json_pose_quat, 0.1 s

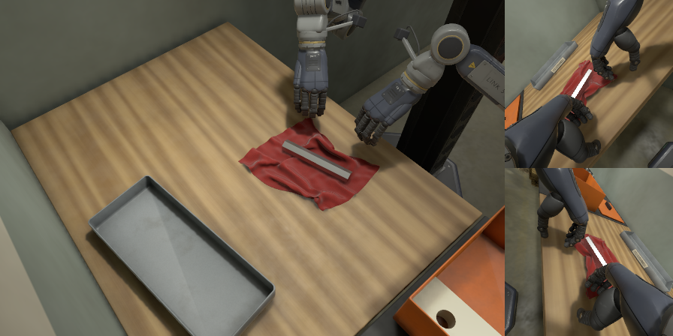R 408 -81 864, -7 -2 -100, 65 76 -6, 40, tips 15 19 124, 21 74 126, 4 74 125, -13 75 121, -28 77 109. L 362 64 866, -7 -2 -100, -97 24 6, 40, tips 15 -19 124, 21 -74 125, 4 -75 125, -12 -75 121, -27 -76 109. Base. Camera 927 405 1574, -32 -49 -81, -80 60 -5
{"right": {"position": [0.408, -0.081, 0.864], "rotation": [0.029, -0.345, -0.938, 0.020], "gripper": 0.040, "thumb": [0.015, 0.019, 0.124], "index": [0.021, 0.074, 0.126], "middle": [0.004, 0.074, 0.125], "ring": [-0.013, 0.075, 0.121], "little": [-0.028, 0.077, 0.109]}, "left": {"position": [0.362, 0.064, 0.866], "rotation": [0.032, 0.614, -0.788, -0.015], "gripper": 0.040, "thumb": [0.015, -0.019, 0.124], "index": [0.021, -0.074, 0.125], "middle": [0.004, -0.075, 0.125], "ring": [-0.012, -0.075, 0.121], "little": [-0.027, -0.076, 0.109]}, "base": [0.000, 0.000, 0.000]}

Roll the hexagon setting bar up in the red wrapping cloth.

{"right": {"position": [0.416, -0.074, 0.867], "rotation": [0.026, -0.345, -0.938, 0.018], "gripper": 0.047, "thumb": [0.015, 0.013, 0.124], "index": [0.021, 0.080, 0.126], "middle": [0.004, 0.080, 0.125], "ring": [-0.013, 0.081, 0.121], "little": [-0.028, 0.083, 0.109]}, "left": {"position": [0.372, 0.063, 0.869], "gripper": 0.047, "thumb": [0.015, -0.013, 0.124], "index": [0.021, -0.080, 0.125], "middle": [0.004, -0.081, 0.125], "ring": [-0.012, -0.081, 0.121], "little": [-0.027, -0.083, 0.109]}}
